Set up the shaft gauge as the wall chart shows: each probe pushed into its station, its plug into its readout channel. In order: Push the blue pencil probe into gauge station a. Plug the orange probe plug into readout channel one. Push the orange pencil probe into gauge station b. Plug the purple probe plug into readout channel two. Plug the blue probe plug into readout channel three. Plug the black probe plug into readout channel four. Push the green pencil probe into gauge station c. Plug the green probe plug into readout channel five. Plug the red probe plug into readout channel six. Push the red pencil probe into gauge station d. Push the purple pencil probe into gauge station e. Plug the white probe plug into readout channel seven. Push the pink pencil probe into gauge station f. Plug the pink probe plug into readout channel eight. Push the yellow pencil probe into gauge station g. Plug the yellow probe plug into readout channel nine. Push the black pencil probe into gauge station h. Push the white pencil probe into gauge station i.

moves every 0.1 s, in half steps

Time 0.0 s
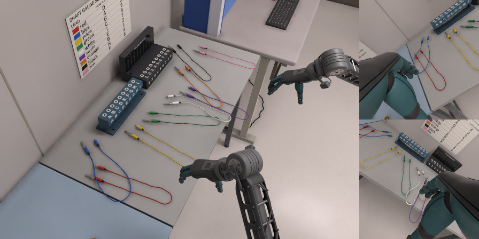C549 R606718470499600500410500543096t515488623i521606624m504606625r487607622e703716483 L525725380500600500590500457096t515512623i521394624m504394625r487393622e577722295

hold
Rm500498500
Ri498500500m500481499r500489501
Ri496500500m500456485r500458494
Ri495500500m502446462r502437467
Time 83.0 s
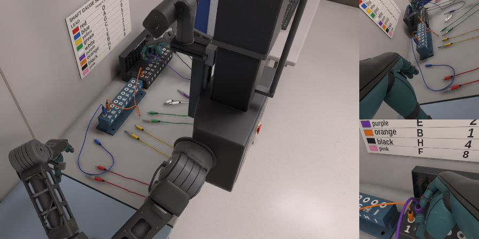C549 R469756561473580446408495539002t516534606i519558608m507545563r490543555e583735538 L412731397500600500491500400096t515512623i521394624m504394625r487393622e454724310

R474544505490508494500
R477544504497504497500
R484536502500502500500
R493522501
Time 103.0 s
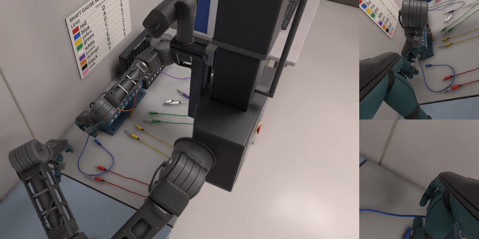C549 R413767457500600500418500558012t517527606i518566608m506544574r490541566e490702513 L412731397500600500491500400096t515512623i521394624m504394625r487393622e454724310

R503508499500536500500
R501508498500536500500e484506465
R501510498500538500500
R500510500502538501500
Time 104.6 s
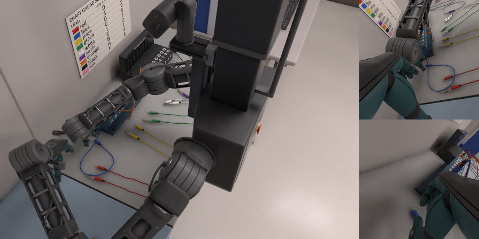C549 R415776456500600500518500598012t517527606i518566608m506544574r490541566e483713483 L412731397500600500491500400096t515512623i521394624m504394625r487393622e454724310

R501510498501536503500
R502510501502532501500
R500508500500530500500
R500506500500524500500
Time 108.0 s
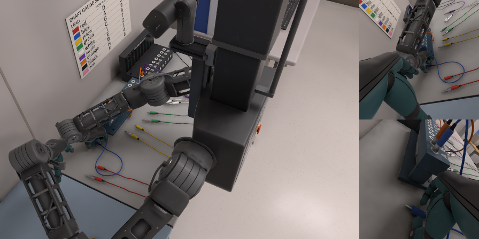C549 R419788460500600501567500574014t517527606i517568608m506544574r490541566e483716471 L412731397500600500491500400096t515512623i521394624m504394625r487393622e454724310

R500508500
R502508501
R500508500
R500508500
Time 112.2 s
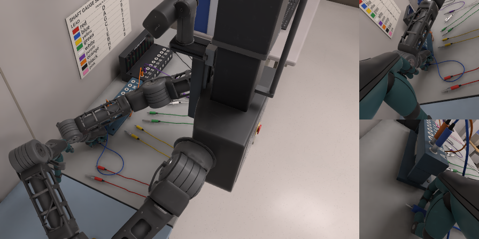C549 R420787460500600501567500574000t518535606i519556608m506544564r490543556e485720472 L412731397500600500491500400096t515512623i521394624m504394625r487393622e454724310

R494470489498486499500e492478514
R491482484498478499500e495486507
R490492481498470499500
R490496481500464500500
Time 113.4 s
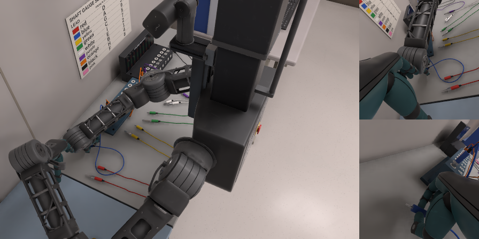C549 R415783451499600500515500599000t518535606i519556608m506544564r490543556e483717477 L412731397500600500491500400096t515512623i521394624m504394625r487393622e454724310

hold
R512502503496504500500
R523502507490508503500
R533504513488510504500e509510558
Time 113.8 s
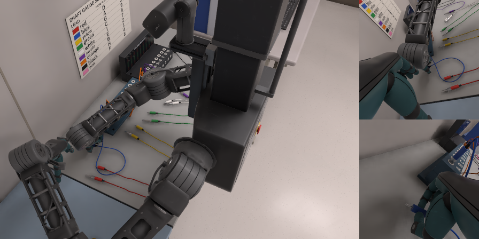C549 R418783452498600495518505598000t518535606i519556608m506544564r490543556e484718482 L412731397500600500491500400096t515512623i521394624m504394625r487393622e454724310

R542506514486510503500e515512566
R545506516485512505500e516510567
R545506516485512505500e521506566
R543508515486512503500e522508558
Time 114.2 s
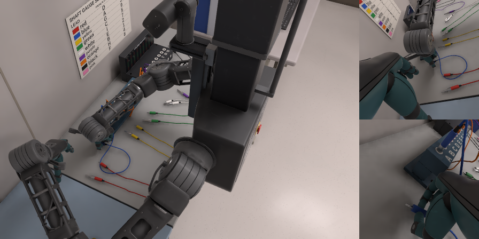C549 R428784455493599485526516595000t518535606i519556608m506544564r490543556e488720497 L412731397500600500491500400096t515512623i521394624m504394625r487393622e454724310

R540514512488510504500
R526518506
R510520502i503485491m500501499
R500514500t501511495i501490494m500500502r500500502
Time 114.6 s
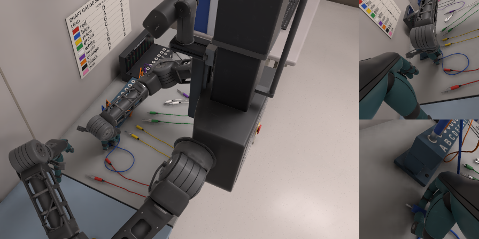C549 R432787456491598481529520593000t518535606i519556608m506545563r490543556e492723503 L412731397500600500491500400096t515512623i521394624m504394625r487393622e454724310

R498506499498500499500t500502499i500500498m500500506r500499505
Rt500495501i499508500m500499506r500499505
Rt500494501i499508500m500497505r500499506
Rt500493501i499507500m500499504r500499507
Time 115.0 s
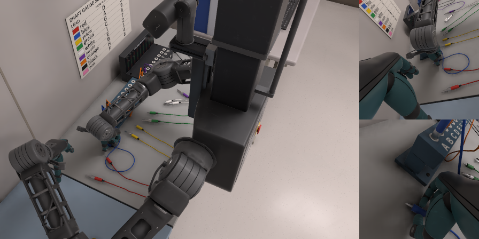C549 R432788456491598481529521593008t517530607i518564608m506542570r490541563e492723503 L412731397500600500491500400096t515512623i521394624m504394625r487393622e454724310

Rt500497500i500503500m500500505
Rm500501503r500499502
R500496500t500501499i500499500
R500478500t500501500
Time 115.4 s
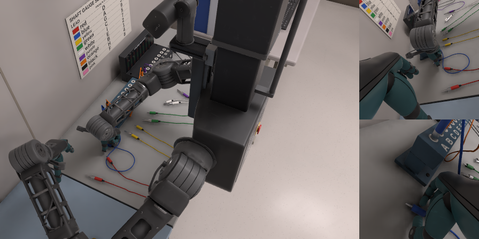C549 R432787456491598481529521593011t517528606i518566607m506543574r490540566e492723503 L412731397500600500491500400096t515512623i521394624m504394625r487393622e454724310

R500458500499500502500
R503440499494500509500
R505430498490500520500e510478540
R505424498485500526500e518478552
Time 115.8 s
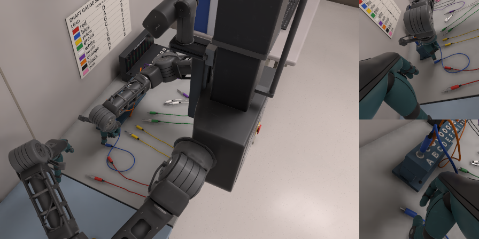C549 R432773455481595476527529592010t517529607i517565607m506543574r490540566e493720509 L412731397500600500491500400096t515512623i521394624m504394625r487393622e454724310

R505420498482498529500t500499500i500501500e523482555
R505418498481498531500e527486552
R506420496481500531500e526488547
R506428496482500529500e525490540
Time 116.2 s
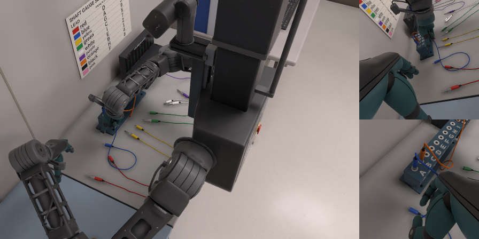C549 R433755454460584463517547587011t517528607i518566608m506543574r490540566e498716520 L412731397500600500491500400096t515512623i521394624m504394625r487393622e454724310

R503436497483498526500
R503450497488498519500
R503466499493500512500
R501482498495500507500
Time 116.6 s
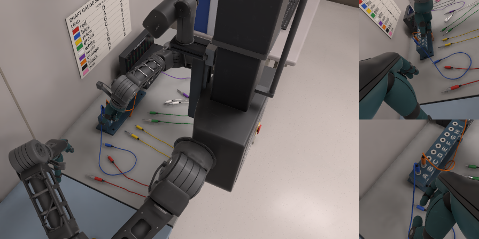C549 R433745453450575456510555583011t517528607i518566608m506543574r490540566e502715525 L412731397500600500491500400096t515512623i521394624m504394625r487393622e454724310

hold
hold
hold
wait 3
R501500498500496500500
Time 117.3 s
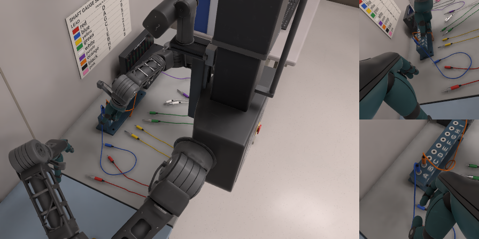C549 R433745453450574456509555583011t517528607i518566608m506543574r490540566e502715525 L412731397500600500491500400096t515512623i521394624m504394625r487393622e454724310

R501502496500492500500
R502504494502488501500
R504506491502482501500e504510500
R504506489503478499500e506514500
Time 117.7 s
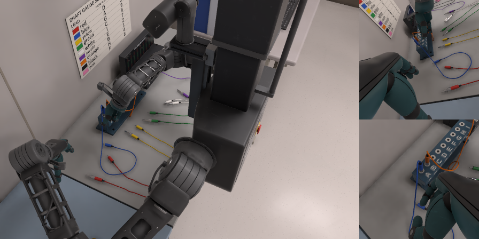C549 R433745452454574452501555584011t517528607i518566608m506543574r490540566e503716526 L412731397500600500491500400096t515512623i521394624m504394625r487393622e454724310

R505506487503474499500e507516499
R506506485504470501500e509518499
R507508483506466502500e511520500
R509510482506462502500e511520500
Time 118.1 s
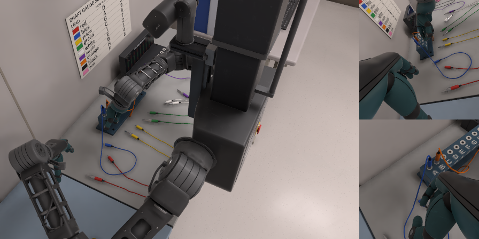C549 R435747449463576446485552584011t517528607i518566608m506543574r490540566e505720526 L412731397500600500491500400096t515512623i521394624m504394625r487393622e454724310

R509510482506460502500e513522501
R511510483507456505500e514522501
R514510482508454507500e517526500
R514510482510452508500e518528498
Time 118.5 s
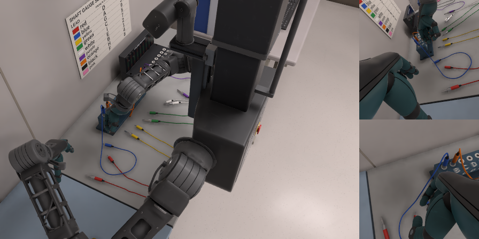C549 R438749445479578441457547577011t517528607i518566608m506543574r490540566e508725526 L412731397500600500491500400096t515512623i521394624m504394625r487393622e454724310

R515510484512450509500e520528499
R515510484513448511500e522528500
R516510487514446514500e523530501
R517508490516444515500e524530499
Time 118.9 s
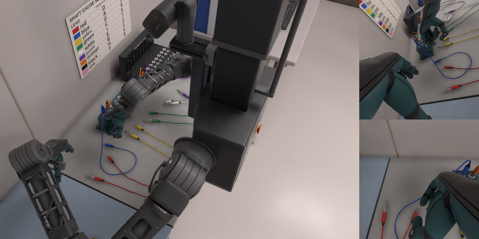C549 R442752441497583445424534555011t517528607i518566608m506543574r490540566e512731526 L412731397500600500491500400096t515512623i521394624m504394625r487393622e454724310

R517510490517444517500e525530497
R516510491518446520500e527528498
R515510495522446522500e529528498
R513508499523446524500e529528497
